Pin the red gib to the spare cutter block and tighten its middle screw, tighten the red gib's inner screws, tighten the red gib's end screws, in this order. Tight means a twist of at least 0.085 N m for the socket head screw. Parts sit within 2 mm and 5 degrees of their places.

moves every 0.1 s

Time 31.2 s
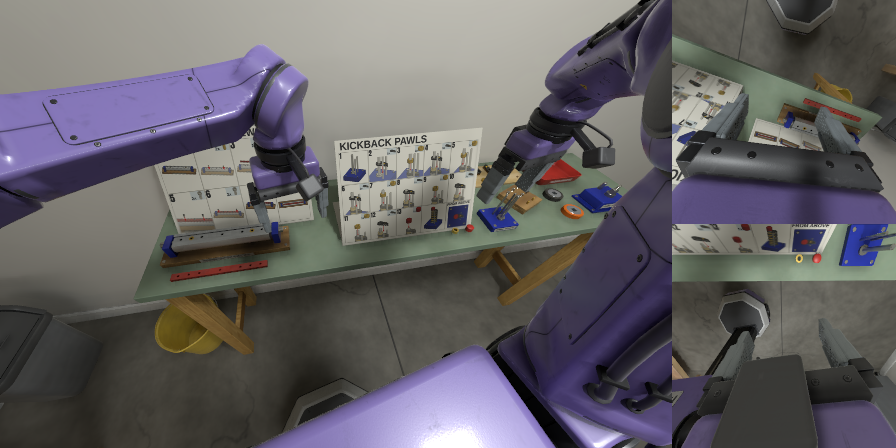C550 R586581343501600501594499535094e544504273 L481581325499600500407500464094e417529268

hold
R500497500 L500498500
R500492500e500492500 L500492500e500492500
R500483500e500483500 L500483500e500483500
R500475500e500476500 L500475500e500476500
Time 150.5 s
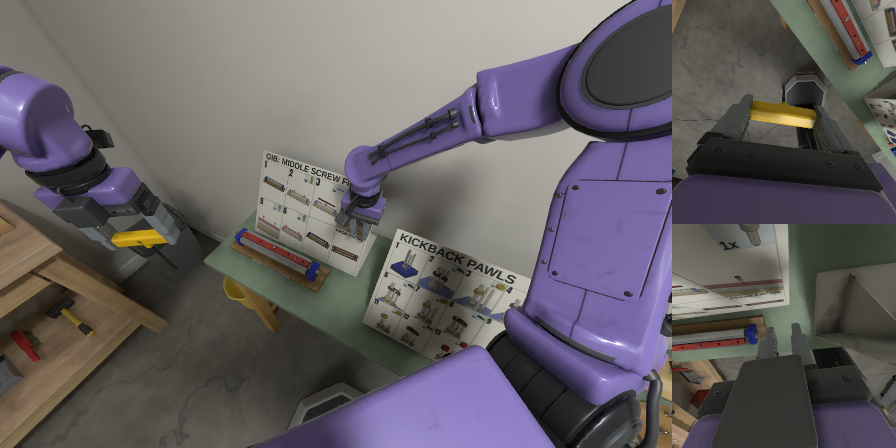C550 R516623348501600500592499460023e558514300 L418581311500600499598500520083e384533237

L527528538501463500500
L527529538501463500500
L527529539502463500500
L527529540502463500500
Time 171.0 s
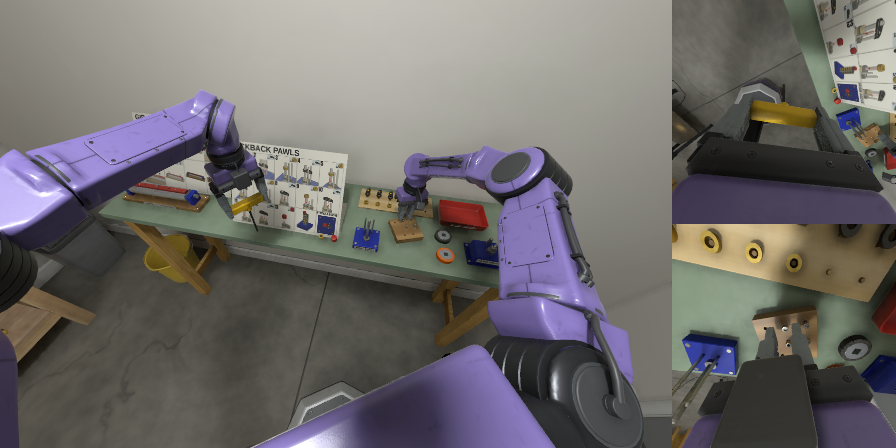C550 R563660398501600500598499518023e577561327 L443603353500600500574500567083e412545276

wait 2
R501501499
R502503499
R502507498
R501508499
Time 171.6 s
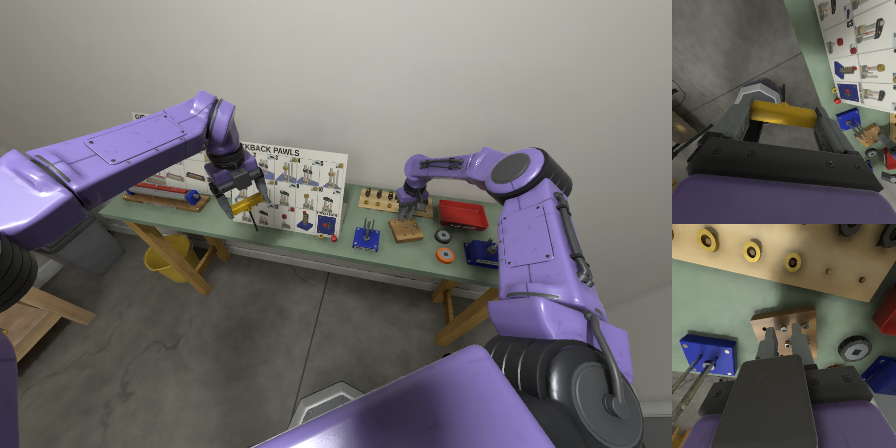C550 R563661397501600500598499518023e578562327 L443603353500600500574500567083e412545276

R500508499
R500506500
R500504500
hold
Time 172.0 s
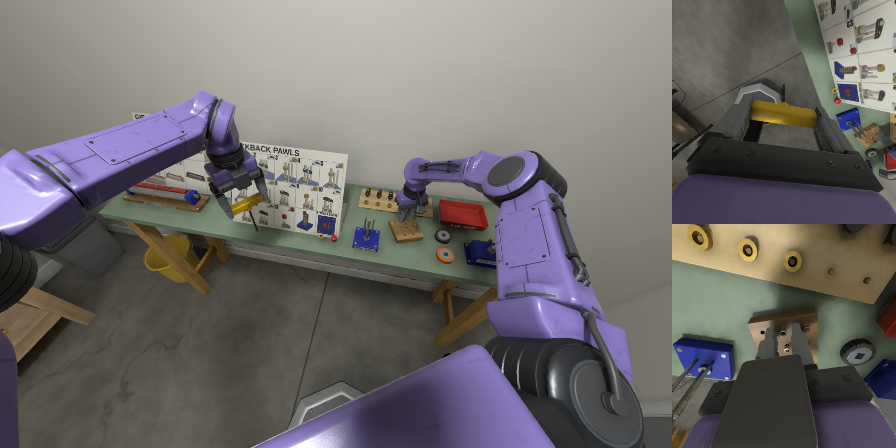C550 R563663397501600500598499518023e577563327 L443603353500600500574500567083e412545276

hold
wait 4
R500500500500500500477
hold
hold
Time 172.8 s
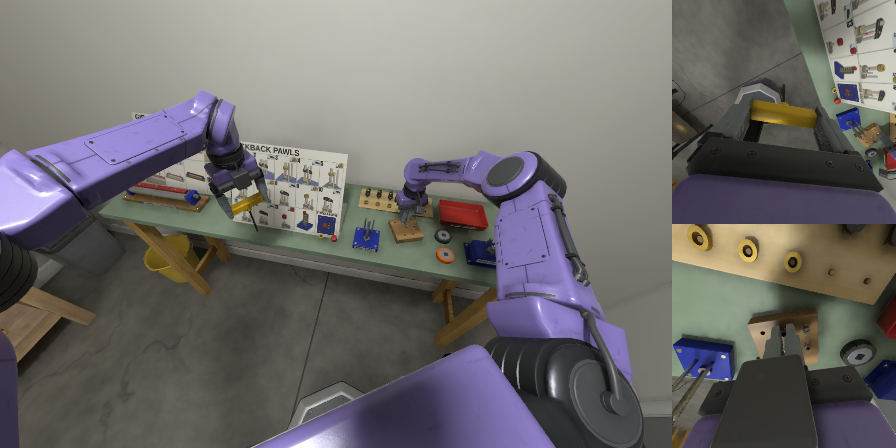C550 R563663397501600500598499518008e577564327 L443603353500600500574500567083e412545276

hold
R500495499
R500486499
R499474496500499500500e511483493
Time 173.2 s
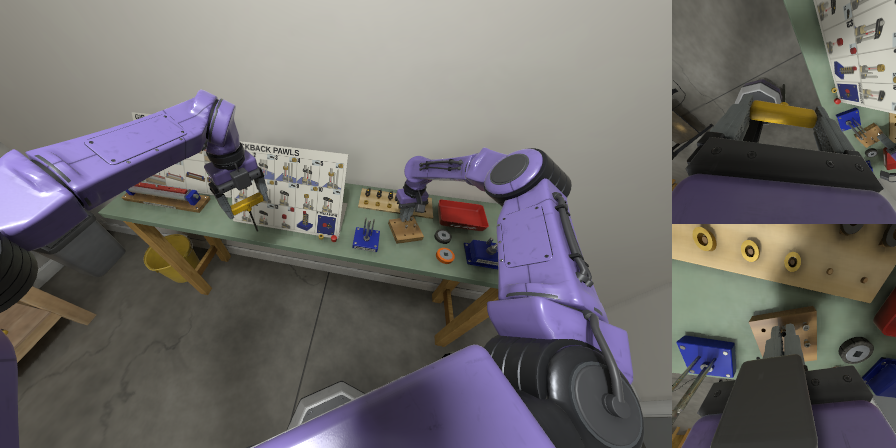C550 R563660397501600500598499519008e577562327 L443603353500600500574500567083e412545276

R498463490500497500500
R494460480500493500500
R491465467499488500500
R487477454499482500500
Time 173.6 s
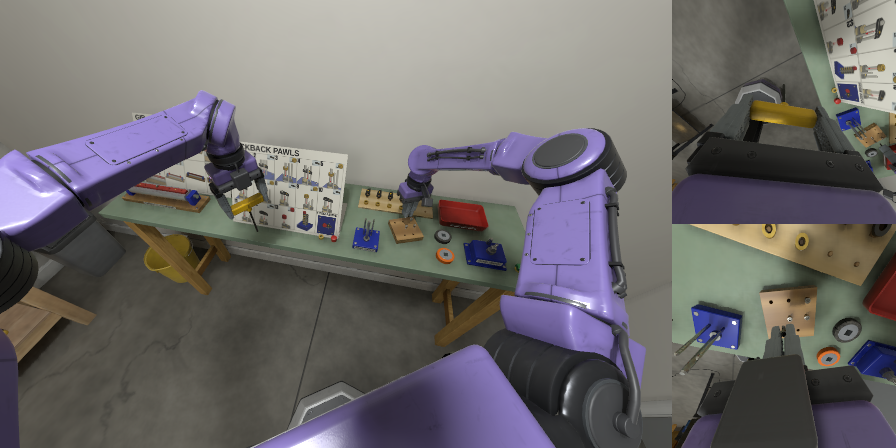C550 R561647389501600501596499529008e584551321 L443603353500600500574500567083e412545276

R486488445499477500500
R484493445499471500500e525483476
R481493451499465500500e522490480
R477490461499459500500e516496486
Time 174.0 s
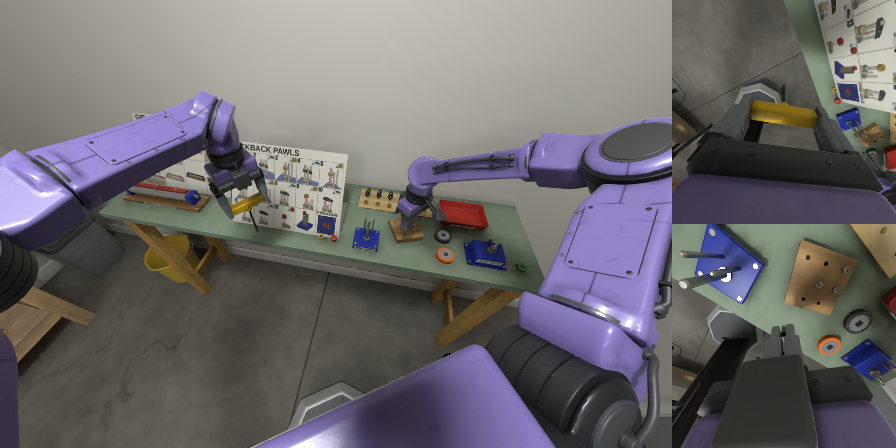C550 R554644370500600501577499563008e594543312 L443603353500600500574500567083e412545276

R474486473499454500500e509499492
R471484482499451500500e505502497
R470483488499450500500e501503501
R470483490500450500500e498503504
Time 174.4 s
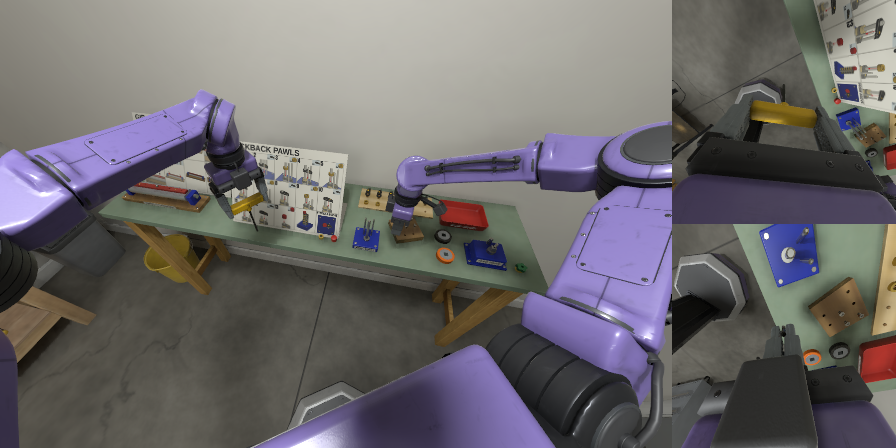C550 R543638363500600500525500597008e596543310 L443603353500600500574500567083e412545276

R470484491500450500500e496502505
R470483491500450500500e495502505
R470483490500450500500
R470483490500449501500
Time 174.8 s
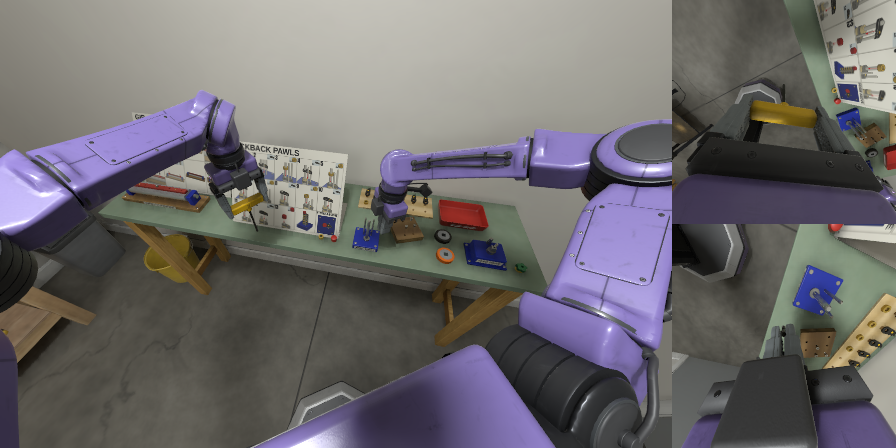C550 R532631359500600501461499592008e594544312 L443603353500600500574500567083e412545276

R470484491500449501500
R471485491499451500500
R472485491500453500500e490502508
R476486491500460501500e493503506
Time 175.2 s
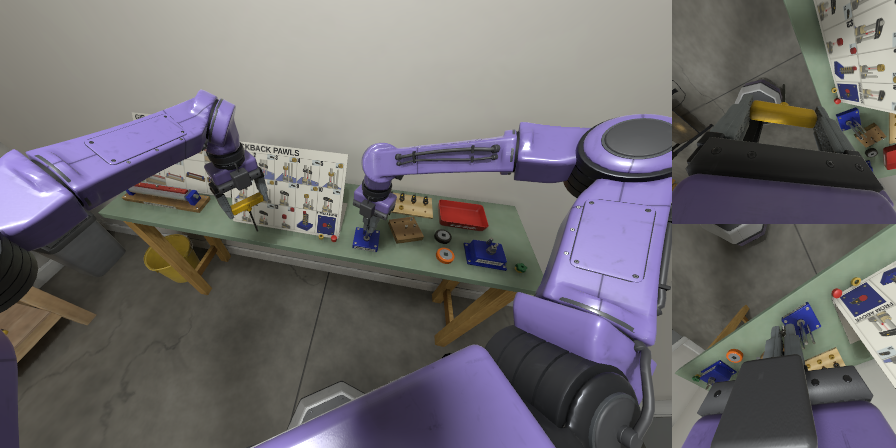C550 R521626355500600500414500551008e590543315 L443603353500600500574500567083e412545276

R482489493500470501500e495502504
R489493496500481501500e496501503
hold
hold
